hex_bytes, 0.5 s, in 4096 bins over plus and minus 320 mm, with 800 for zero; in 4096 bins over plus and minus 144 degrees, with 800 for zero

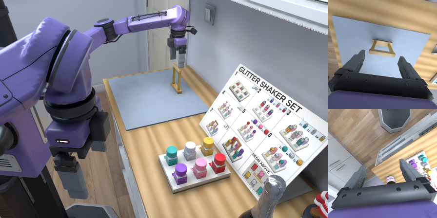R -131 330 280, 0 100 0, 9 0 100, 94. L 67 485 1066, 0 100 -1, 34 -1 -94, 94. Base. Camera 654, 0 59 81, 100 -1 0

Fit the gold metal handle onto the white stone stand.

8008008008008008000007FF7F98378048007FF000800800800
